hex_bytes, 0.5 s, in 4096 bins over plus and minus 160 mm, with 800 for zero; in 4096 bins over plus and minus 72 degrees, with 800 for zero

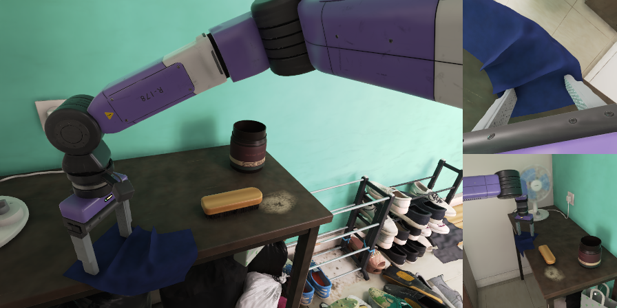R -219 429 384, 0 100 0, -34 0 -94, 84. Camera 443, 2 48 88, 100 -4 0

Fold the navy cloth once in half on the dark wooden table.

86983C7FF800800A3D3B9
